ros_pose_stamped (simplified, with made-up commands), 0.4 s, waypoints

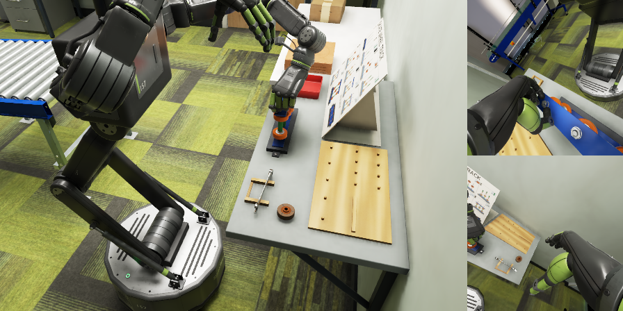R 405 -135 1282, 0 0 -100, 100 0 0, 96, tips 15 -12 123, 21 106 124, 4 106 125, -13 107 122, -28 104 102. L 461 129 941, 0 1 -100, 45 89 1, 10, tips 18 -29 107, 17 -65 107, 6 -43 74, -10 -41 66, -21 -39 59. Base. Camera 595 -816 1599, -22 71 -67, 96 27 -3
right_pose: {position: {x: 0.4049, y: -0.1346, z: 1.2817}, orientation: {x: -0.707, y: -0.707, z: 0.000, w: 0.001}}
right_gripper: {position: 0.0960}
right_thumb: {thumb_x: 0.0150, thumb_y: -0.0120, thumb_z: 0.1231}
right_index: {index_x: 0.0211, index_y: 0.1056, index_z: 0.1242}
right_middle: {middle_x: 0.0040, middle_y: 0.1062, middle_z: 0.1253}
right_ring: {ring_x: -0.0125, ring_y: 0.1067, ring_z: 0.1216}
right_little: {little_x: -0.0281, little_y: 0.1044, little_z: 0.1022}
left_pose: {position: {x: 0.4607, y: 0.1286, z: 0.9407}, orientation: {x: -0.231, y: -0.973, z: -0.004, w: 0.002}}
left_gripper: {position: 0.0104}
left_thumb: {thumb_x: 0.0177, thumb_y: -0.0290, thumb_z: 0.1065}
left_index: {index_x: 0.0175, index_y: -0.0653, index_z: 0.1074}
left_middle: {middle_x: 0.0062, middle_y: -0.0434, middle_z: 0.0743}
left_ring: {ring_x: -0.0097, ring_y: -0.0406, ring_z: 0.0661}
left_little: {little_x: -0.0213, little_y: -0.0391, little_z: 0.0592}
base: {forward: 0.0000, left: 0.0000, turn_left: 0.000}

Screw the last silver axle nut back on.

right_pose: {position: {x: 0.4049, y: -0.1342, z: 1.2816}, orientation: {x: -0.708, y: -0.707, z: 0.000, w: 0.001}}
left_pose: {position: {x: 0.4624, y: 0.1301, z: 0.9417}, orientation: {x: 0.148, y: -0.989, z: 0.001, w: 0.002}}
left_gripper: {position: 0.0103}
left_thumb: {thumb_x: 0.0177, thumb_y: -0.0291, thumb_z: 0.1065}
left_index: {index_x: 0.0173, index_y: -0.0652, index_z: 0.1075}
left_middle: {middle_x: 0.0061, middle_y: -0.0436, middle_z: 0.0746}
left_ring: {ring_x: -0.0098, ring_y: -0.0406, ring_z: 0.0658}
left_little: {little_x: -0.0211, little_y: -0.0392, little_z: 0.0588}
base: {forward: -0.0001, left: -0.0001, turn_left: -0.001}
